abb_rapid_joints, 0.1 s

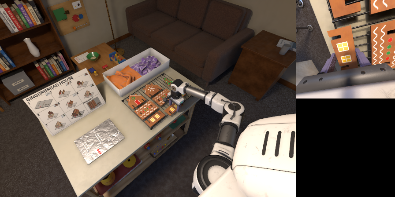R joints 72 88 -103 82 90 -77 -86, 735 -306 836, 0 0 -100, 100 10 0, 59. Torso joints 682. Base. Camera 241 237 1816, 53 -35 -77, -59 -81 -4
MoveAbsJ [72.0,87.9,-103.0,81.6,89.8,-76.9,-85.5], vmax, fine, tool0;
g_MoveTo 59.5;
Set_torso [682.0];
Set_base [0.0,0.0,0.0];

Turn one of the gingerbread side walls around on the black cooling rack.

MoveAbsJ [71.9,87.9,-103.0,81.6,89.8,-76.9,-85.6], vmax, fine, tool0;
g_MoveTo 74.5;
Set_base [0.0,-0.2,0.0];
